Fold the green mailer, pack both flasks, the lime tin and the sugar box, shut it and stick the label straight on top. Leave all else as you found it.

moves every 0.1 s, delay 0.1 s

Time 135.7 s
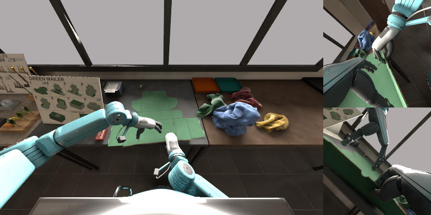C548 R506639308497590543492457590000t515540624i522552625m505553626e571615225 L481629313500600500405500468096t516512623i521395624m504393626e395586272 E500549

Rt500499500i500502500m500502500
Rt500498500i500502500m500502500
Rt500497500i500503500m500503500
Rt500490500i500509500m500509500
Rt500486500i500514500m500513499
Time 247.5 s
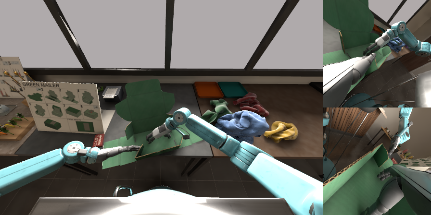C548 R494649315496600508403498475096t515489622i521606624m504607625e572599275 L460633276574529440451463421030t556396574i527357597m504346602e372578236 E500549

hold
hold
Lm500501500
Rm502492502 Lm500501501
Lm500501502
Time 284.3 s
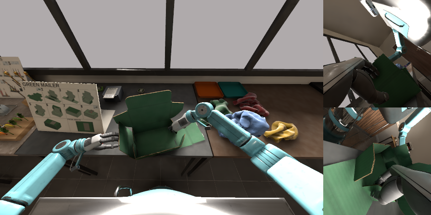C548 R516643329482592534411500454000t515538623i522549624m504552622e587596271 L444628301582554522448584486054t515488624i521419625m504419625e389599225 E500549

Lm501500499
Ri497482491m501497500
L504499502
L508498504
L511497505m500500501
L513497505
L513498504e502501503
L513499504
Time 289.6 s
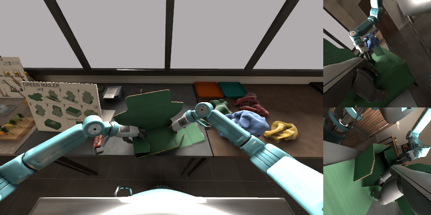C548 R516643330482592535411500454000t515538623i521549624m505552623e587596272 L465635308514599505405515473044t515481624i521424625m504422624e384589252 E500549

hold
hold
L497512500498500505500
L497514500497500507500
L496516499497501508500
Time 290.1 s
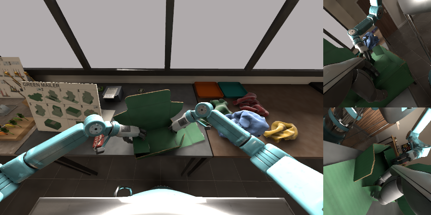C548 R516643330482592535411500454000t515538623i521549624m505552623e587596272 L465635308511599504404512473044t515482624i521423625m504421624e384589254 E500549

L495518499497500508500
L495518499497500507500
hold
hold
L495514499498500502500
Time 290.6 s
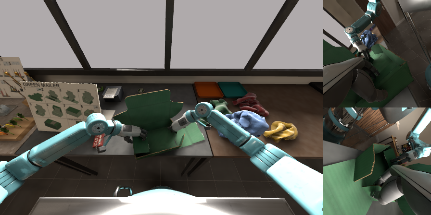C548 R515643330482592535411500454000t515538623i521549624m505552623e587596272 L465636308507600504404508473046t516482624i521422625m504420624e385589255 E500549

L495510499499500499500t500498499i500503500
L496507499499500497500t500501500i500502500m500502501
L498504500499501497500t500503500i500501500
L498503500499501499500
Lt499503501m500503501
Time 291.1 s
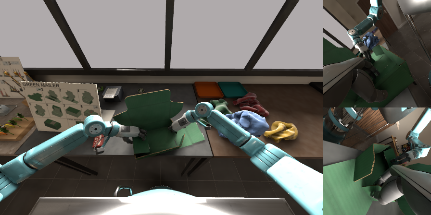C548 R516643329482592534411500454000t515538623i521549624m505552623e587596271 L465636308514599504405514473047t516483624i521421625m504420625e384589252 E500549

Li500501501
Lt500501500m500504501
Rt505517494i498486493m500497498 L499504500
R500506500t502506498i499495498m500499499 Lt500499500
Rt500499500i500501500m500501500 Lm500504500
Rt500499500 Lm500504500
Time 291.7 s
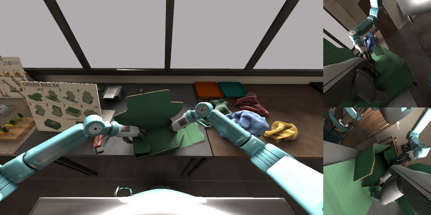C548 R516643329482592534411500454000t515537623i521549624m504552623e587596271 L465636308514599504405514474049t515485625i521421626m504420626e383589252 E500549

R500504500t500499500i500502500m500502501
R499500500t500499500i500503500m500503500 Li500501499m500504499
Rt501495500i500509501m500507501 Li500501499m500504499
Rt501487500i500517500m500513501 Lm500504499
Rt501482500i500518500m500515501
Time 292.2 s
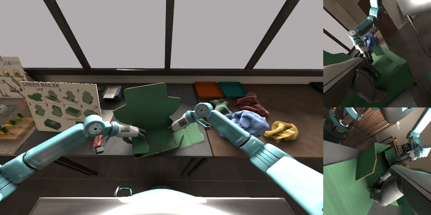C548 R516644329483593534411500454009t515532623i521555625m505557624e587596271 L465636307514599504405514474048t515485625i521423625m504422625e384589252 E500549

Rt500488501i500514500m500513501 Lt500499499
Rt500495501
Li500499500m499503500
R501495498
R504483493 Lm499503501
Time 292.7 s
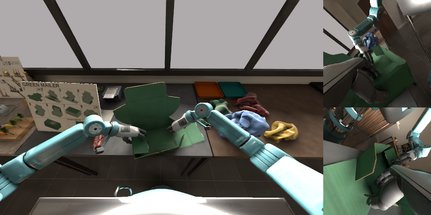C548 R516643329483593534411500454039t515518625i521572625m504572625e587596271 L465636307514599504405514474048t515485624i521422625m504422625e384589252 E500549

R507473489
R508469488
R507473491498502500500 Lm500502500
R506483497494506499500t500501500 Lt501498500
R506492501491511499500t500502500
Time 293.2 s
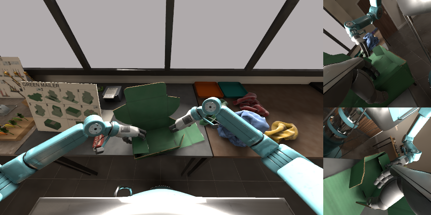C548 R519630324485594531409499458038t515519625i521572625m504572625e594593270 L465636307514599504405514474048t515485624i521422625m504422625e383589252 E500549

R506495502490513499500t500502500
R507496502490513498500 Lm500501501
R507495503490513498500
R506495503490514499500 Lt500498501
R506496502490514499500
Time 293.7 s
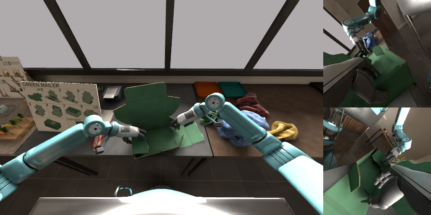C548 R523627324493598516402496482037t515521625i521572625m504572625e594592271 L465636307514599504405514474048t515485624i521422625m504422626e384589252 E500549

R506496502490514498500
R507495502490513498500 Lt500498500m501502500
R507495503490513499500
R508496503489513499500
R508497503489513499500 Lm500502500
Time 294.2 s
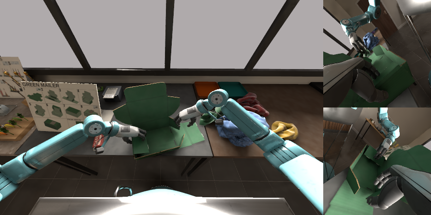C548 R527625325497600501400497504036t515521625i521572625m504572625e595591272 L465636307513599504405514473048t515484625i521422625m504421626e384589252 E500549

R507499502490513501500
R506501502491513503500 L500503499500500500500t500498499
R504503502491513504500
R504504502490513505500
R504505502490513506500 Lm500502500
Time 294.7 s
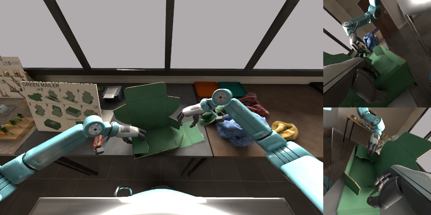C548 R530625325490598482405496531036t515521625i521572625m504572625e596591270 L465636307514599505405515473048t515484624i521422625m504422625e383589252 E500549

R504505502491513506500
R504506502491512506500 Lt499499500
R504506502491512506500
R504506501491513506500e505502493
R504505501491513506500 Lt500498500
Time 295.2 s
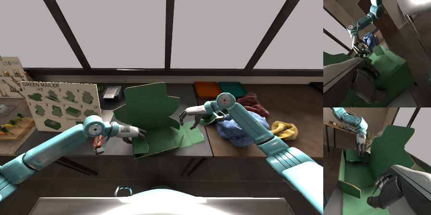C548 R531628326475592470414493551036t515521625i521572625m504572625e596593267 L465636307514599505405515473048t515485624i521422625m504422625e383589252 E500549

R504505500491513506500 Lm500502500
R504505500491513506500 L499502500
R505505500490513506500
R505505501490512506500
R505506501491512506500
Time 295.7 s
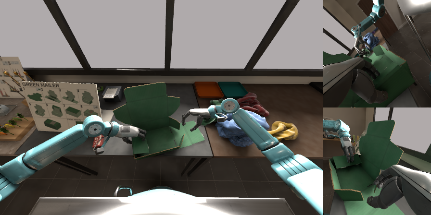C548 R533630326456582462431496572036t515521625i521572625m504572625e599595262 L465636307514599504405515473048t515485624i521422625m504422625e383589252 E500549

R504506501491513506500
R503508500492513507500
R501510500493513508500
R499512500495513509500
R497513500496513509500
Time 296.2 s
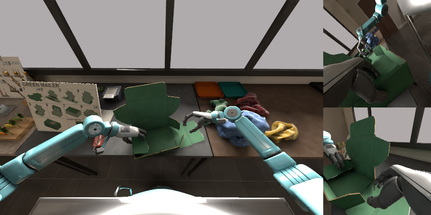C548 R533634326437569465450499587036t515521625i521572625m504572625e598599255 L465636307514599504405515473048t515485624i521422625m504422625e383589252 E500549

R497514500495513509500
R497515500495513509500
R497515499496513510500
R497513499497511508500
R498508499498506504500
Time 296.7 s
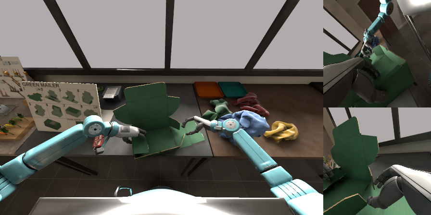C548 R531640326421555475470500595036t515521625i521572625m504572625e595604248 L465636307514599504405515473048t515485624i521422625m504422625e383589252 E500549

hold
hold
R500500500500500500500t500495500i500506500m500505500
Rt500480500i500515501m500512501
Rt502482501i499515500m500515502
Rt503479500i500515500m500515502
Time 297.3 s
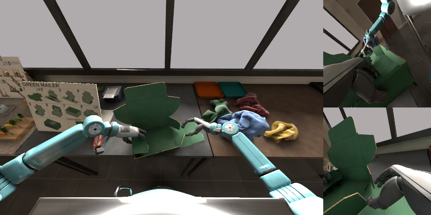C548 R531641326419553477473500596055t515510625i521582626m504580626e594605245 L465636307514599504405515473048t515485624i521422625m504422625e383589252 E500549

Rt503480497i501515498m500515500
Rt502480496i502515498m500515500
Rt500481494i502515497m500515499
Rt499485494i502514496m500515498
Rt499488495i501514495m500515497
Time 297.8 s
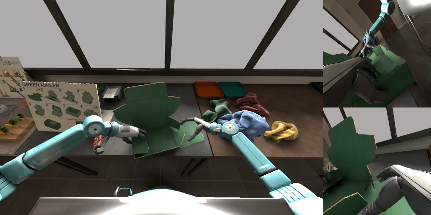C548 R531641326419553477473500596096t519484622i523602624m504601627e594605245 L465636307514599504405515473048t515485624i521422625m504422625e383589252 E500549

Rt499490495i501514494m500515496 Lt500498501
Rt500493496i501514493m500515495
Ri501513493m500515494
Rt499493496i501512492m500514493 Lm499502500
Ri501509493m500514492 Lt501498499
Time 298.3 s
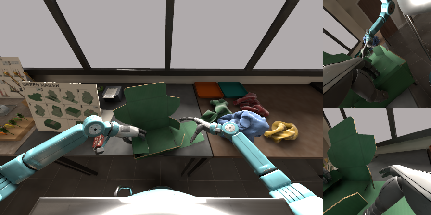C548 R531641326419553477473500596096t518472616i524624615m504624621e594605245 L465636307514599504405514473048t515485625i521422625m504422625e383589252 E500549

Rm500512492
Ri501505495m500509494 Lm500502500
Rm500506496
Ri501505496m500504498
Ri500505495m500504498
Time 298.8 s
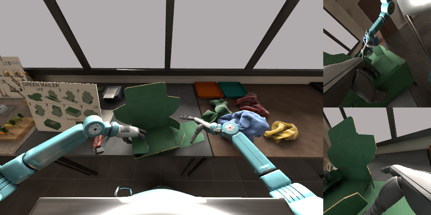C548 R531641326419553477473500596096t517471616i525630610m504642611e594605245 L465636307514599504405514474048t515485624i521422625m504422625e383589252 E500549

Ri500505495m500503498
Ri500505495m500504497
Rm500504497
hold
Ri501505495m500503498
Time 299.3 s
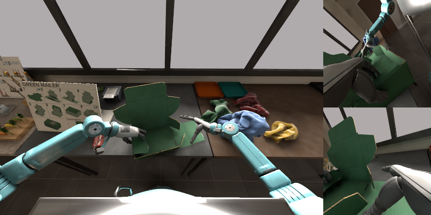C548 R531641326419553477473500596096t517471616i525635606m504649606e594605245 L465636307514599504405515473048t515485624i521422625m504422625e383589252 E500549

Rm500504496 Lt500498500
Ri501505495
Ri501505495
Ri501504495
Ri500504495
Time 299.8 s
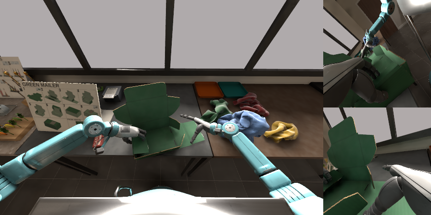C548 R531641326419553477473500596096t517471616i527641601m504653602e594605245 L465636307514599504405515473048t515485624i521422625m504422625e383589252 E500549

Ri500504495
hold
Ri501504495 Lm501502500
Ri501504495
hold
Ri500502497
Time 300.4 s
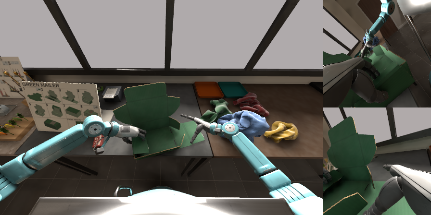C548 R531641326419553477473500596096t517471616i527645596m504653602e594605245 L465636307514599504405515473048t515485624i521422625m504422625e383589252 E500549

hold
Ri500499501 Lm500502500
R499500500500500501500i500498502
R496501498500498504500
R493503495499496507500
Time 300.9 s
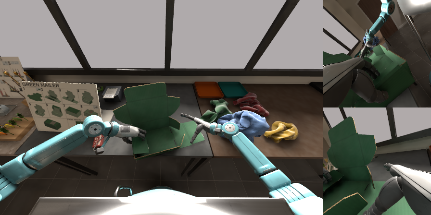C548 R531641326418552477473500596096t517471616i527644596m504653602e593606245 L465636307514599504405515473048t515485624i521422625m505422625e383589252 E500549

R491504493499496508500 Lm499502500
R491505492499496508500
R491505492499496509500 Lt500498499
R490504494499496509500
R488504495498497509500
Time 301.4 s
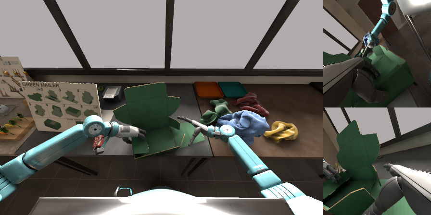C548 R526643322413539470466497594096t517471616i527644596m504653602e587608246 L465636307514599504405514473048t515485624i521422625m504422625e383589252 E500549

R486504495498499509500 Lt500498500
R485504496497500509500
R486503496497500509500 Lm500502500
R492502498
R497501499
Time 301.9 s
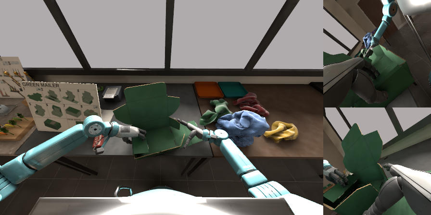C548 R519644319409523467465495593096t517471616i527644596m504653602e580611247 L465636307514599504405514473048t515485624i521422625m504422625e383589252 E500549

R500501500500500500500
hold
hold
R497499500
R495499499 Lm501502501
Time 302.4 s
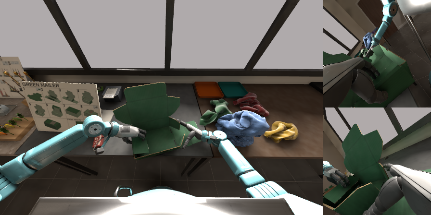C548 R519644319408523467465495593096t517471616i527644596m504653602e579611247 L465636307514599504405514473048t515485624i521422625m504422625e383589252 E500549

R494500498 Lt501498501
R494501498
R494500499 Lm500502500
R494500499 Lt500498500
R493500498i500500501
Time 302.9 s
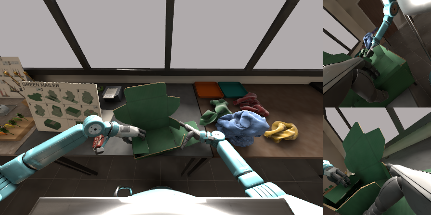C548 R516644318408523467465495593096t517471616i527644596m504653602e578611246 L465636307514599504405514473048t516485625i521422625m505422626e383589252 E500549

R493500498i500499502
Ri500497504
hold
Rt500497498i501498502 Lt499497499
Rt501496497i502500500
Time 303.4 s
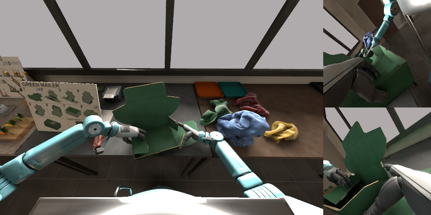C548 R514644318408523467466495594096t517471615i526645595m504653602e578612246 L464636307514599504405514473048t516485625i521422625m504422626e383589252 E500549

R498501499i503500499 Lm500501499
R498501499500500500500t500499499
R497500498i503500500
R497500498500501500500t499501501i501496504
R498500498i500493508
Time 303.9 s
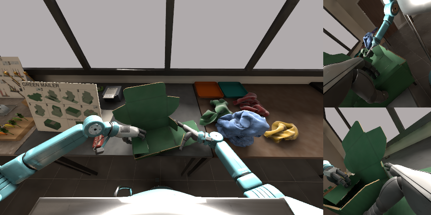C548 R513644317408523468466495594096t518468613i528647592m504653602e577612244 L464636307514599504405514473048t515485624i521422625m504422625e383589252 E500549

R499500498i499493509
R499500498500500500500i498491510 Lm500501501
Ri498490511 Lt499497500
Ri498494507
R498501499i498491509m500495505 Lt499496500
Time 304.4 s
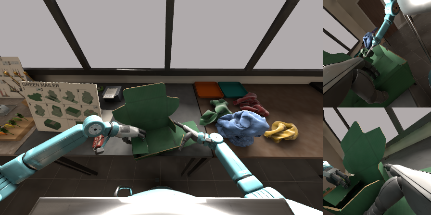C548 R513644317407522470468495595096t517469614i527642599m504653602e577612243 L464636307513599504405514473049t515486624i521422625m504422625e383589252 E500549

Rt501499500i498490510m500488512
Rt501499499i498491508m500488511
Ri498492508m500489509 Lt499495500
Rt501496497i499494505m500487509
Rt499499499m500486510 Lt499494500m499500500
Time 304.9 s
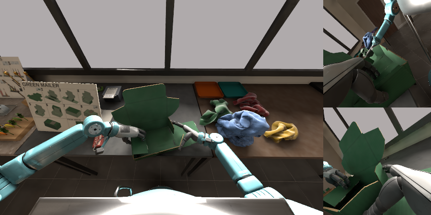C548 R513644318407522471469494595096t518469614i525638603m504645610e577612243 L464636307513599504405514473050t515487624i521422625m504422626e383589252 E500549

Rt499500500i500499501m501486509 Lt499493499
Rt500501501i500501498m501486509 Lt499492499
Ri501504496m502486509 Lt500495499i500501500m500502499
Ri502506494m501486509 Lt500491499i500504500m501503499
Rt499501501m501486508 Lt501487499i500507500m501504499
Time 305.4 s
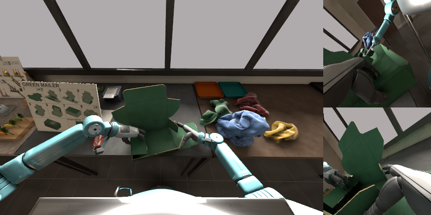C548 R513644318407523471469494595096t518468614i525638603m504638615e577612243 L464636307513599504405513473052t515488624i521422625m503422625e383588252 E500549

Rt497502501i500500499m501491504 Lt501485499i500507500m500504500
Rt497502501i499497503m501497500 Lt501488499i500503499
Rt497501501m501503497 Lt500492500i500500499m500502500
Rt496502501m501509494 Li500499500
Ri500499501m501513491 Lt500493500i500498501
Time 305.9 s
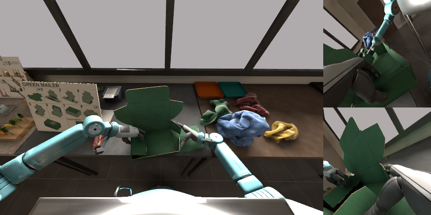C548 R513644317407522469468495595096t516470615i526640601m504630619e577612244 L464636307513599504405513473046t515486624i521427624m504424625e383588252 E500549

Rt494496497m499503499 Lt501495500m500501500
Rt494498498m499498502 L502502500t501497500i500498500
Rt493500499 L502503500t501498500m500500499
Rt494500499 L501505500t501498500i500498500
L501506500t501498500m500499500
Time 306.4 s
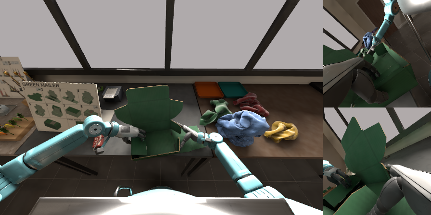C548 R513644317408523469467495594096t509470614i526639601m504635616e577612244 L464636307513599504405514473048t515487625i521424625m504424625e384589252 E500549

L501505500
Lt501496500
Lt501494500i500502500m500502501
Lt500493499m500503500
hold
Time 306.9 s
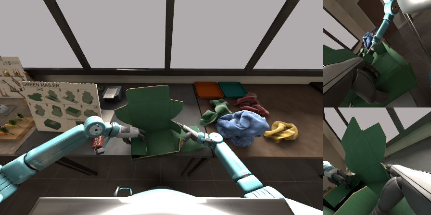C548 R513644317408523469467495594096t506471614i526639601m504635617e577612244 L464637308513599504405514473049t515487625i521424625m504422625e384589252 E500549

Rt500501500i501504495m500510493 Lt500494500m500502500
Rm500513490 Lt500496500i500499500
Rt499501501
Rt500501501m500508493 Lt500497500m500501500
Rt501499500m500505496
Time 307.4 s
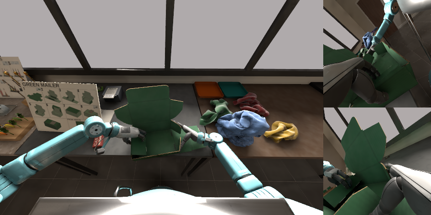C548 R513644317408523469467495594096t506472614i527643597m504646608e577612244 L464638308513599504405514473049t515487624i521424625m504422625e384589252 E500549

Rt497499498m500504496 Lt501496500
Rt496501499m500503497 Lt501495500i500501500m500502500
Lt501494500
Rt502500501
Rt505498500
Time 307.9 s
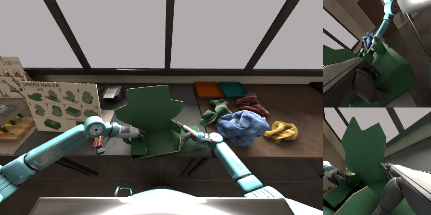C548 R513644317408523469467495594096t502472613i527643596m504653602e577612244 L464638308513599504405514473049t515487625i521424625m504422625e384589252 E500549

Rt504498500 Lt500495500
Rt499500499 Lt500496500
Rt499501500
Rt498502500 Li500499500
R504501499500502500500t502500500
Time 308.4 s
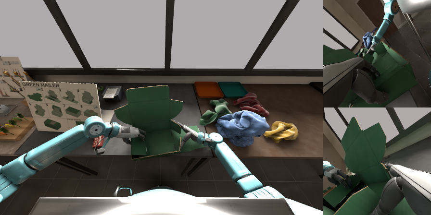C548 R513644317408522469467495594096t504471613i527643596m504653602e577612244 L464638308513599504405514473049t515487625i521424625m504422625e384589252 E500549

R510502499500505500500t504499500
R513502496500507500500t505498500 Li500501500
R511501491500507500500t503498500 Lt501495500
R507500487500506500500
R505500485500506500500t501500500
